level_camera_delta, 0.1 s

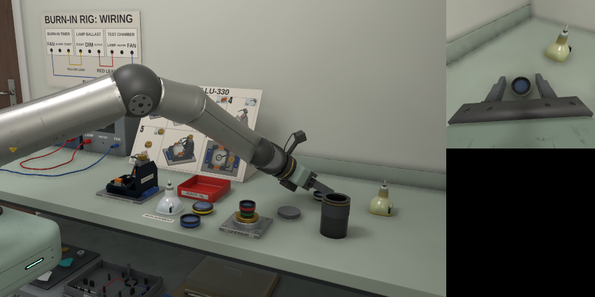R 268 369 999, 81 51 29, 34 0 -94, 60. Base. Camera 405, 0 26 97, 100 -2 0

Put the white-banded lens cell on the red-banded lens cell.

R502514501500500500499 B500500500
